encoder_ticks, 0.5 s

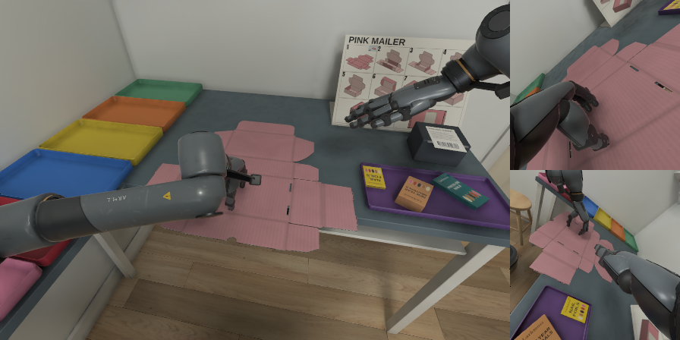R joints 69 63 -41 80 112 -85 -45, 631 -229 941, 0 0 -100, 21 98 0, 27, tips 58 103 74, 33 140 100, 6 153 101, -22 144 97. L joints 45 62 -53 131 38 -82 72, 532 123 805, 0 0 -100, -100 4 0, 58, tips 17 -10 124, 27 -84 125, 6 -84 125, -16 -84 121. Torso joints 479. Base. Head 9 41. Camera 133 13 1242, 74 11 -66, 15 -99 0
2836,2769,1576,2961,3317,1077,1540,27,58,103,74,33,140,100,6,153,101,-22,144,97,2559,2758,1450,3542,2480,1117,2868,58,17,-10,124,27,-84,125,6,-84,125,-16,-84,121,479,0,0,2048,2146,2518

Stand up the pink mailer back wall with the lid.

2834,2771,1577,2964,3317,1079,1540,27,58,103,74,33,143,96,6,153,101,-22,144,97,2548,2778,1444,3579,2473,1110,2890,58,17,-10,124,27,-84,125,6,-84,125,-16,-85,121,480,17,0,2048,2147,2518
